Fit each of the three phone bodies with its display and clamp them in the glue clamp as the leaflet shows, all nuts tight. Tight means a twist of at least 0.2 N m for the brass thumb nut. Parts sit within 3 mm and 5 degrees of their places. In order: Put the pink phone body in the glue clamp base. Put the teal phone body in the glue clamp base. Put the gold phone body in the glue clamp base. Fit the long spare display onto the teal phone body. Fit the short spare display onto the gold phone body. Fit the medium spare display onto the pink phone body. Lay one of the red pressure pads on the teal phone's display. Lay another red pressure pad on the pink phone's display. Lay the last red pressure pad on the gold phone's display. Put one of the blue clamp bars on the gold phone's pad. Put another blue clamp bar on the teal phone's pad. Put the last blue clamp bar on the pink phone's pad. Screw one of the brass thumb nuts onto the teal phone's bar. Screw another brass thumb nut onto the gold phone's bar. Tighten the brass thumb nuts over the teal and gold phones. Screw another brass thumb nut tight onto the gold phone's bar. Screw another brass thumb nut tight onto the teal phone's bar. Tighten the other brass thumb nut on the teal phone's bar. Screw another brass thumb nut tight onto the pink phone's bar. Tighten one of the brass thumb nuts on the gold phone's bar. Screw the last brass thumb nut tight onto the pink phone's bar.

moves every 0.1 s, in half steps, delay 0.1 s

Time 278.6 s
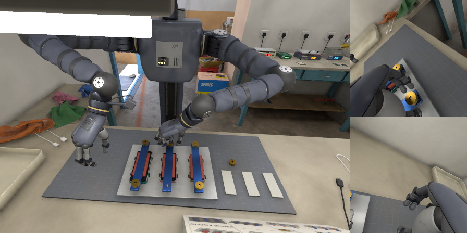C537 R443601333500600499456499410038t515520624i523573625m507573625r490540566l478539560e388527396 L498617364500600500600500494039t517479624i524426625m505425625r490460562l478460556e594557386

L499500502499438502500m501502500r500500502e517526518
L499498502499468502500t499500500r500500502l500500502
L501498498r500500502
Lr500500502
Ll501500501
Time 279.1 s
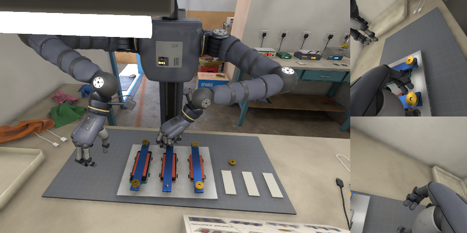C537 R442601333500600499456499410038t515520624i523573625m507573625r490540566l478539560e388527396 L498616364499600500596501530038t515480625i524426625m506427625r490460565l478460558e599560389

L501500503500502500500t500494500i500505500m500505500l501501501
L501500503500504500500
L499500502500504500500t500494500i500505500m500505500
L500500500500504500500t500495500i500505500m500505500
L500500500500506500500t500495500i500505500m500505500
L500500500500508500500t500495500i500505500m500505500
